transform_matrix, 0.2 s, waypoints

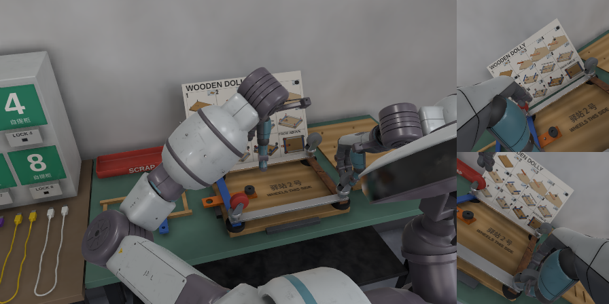R 613 -167 126, 0 -1 -100, 100 1 0, 18, tips 22 37 153, 30 75 154, 6 75 154. L 688 85 213, 0 0 -100, -100 0 0, 119, tips 21 14 152, 30 -130 154, 6 -130 154. Base. Camera -89 341 771, 80 -19 -57, -25 -97 -3
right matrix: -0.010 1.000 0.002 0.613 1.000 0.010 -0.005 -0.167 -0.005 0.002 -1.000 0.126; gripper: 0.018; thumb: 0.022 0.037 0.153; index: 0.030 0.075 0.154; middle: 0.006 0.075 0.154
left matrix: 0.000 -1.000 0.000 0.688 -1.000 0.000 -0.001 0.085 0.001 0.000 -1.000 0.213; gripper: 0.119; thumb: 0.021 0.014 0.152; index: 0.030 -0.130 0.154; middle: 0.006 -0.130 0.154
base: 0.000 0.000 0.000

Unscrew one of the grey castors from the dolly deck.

right matrix: -0.184 0.983 0.002 0.616 0.983 0.184 0.004 -0.167 0.004 0.003 -1.000 0.125; gripper: 0.003; thumb: 0.025 0.065 0.143; index: 0.029 0.061 0.149; middle: 0.006 0.066 0.151
left matrix: 0.000 -1.000 0.000 0.688 -1.000 0.000 0.000 0.086 0.000 0.000 -1.000 0.212
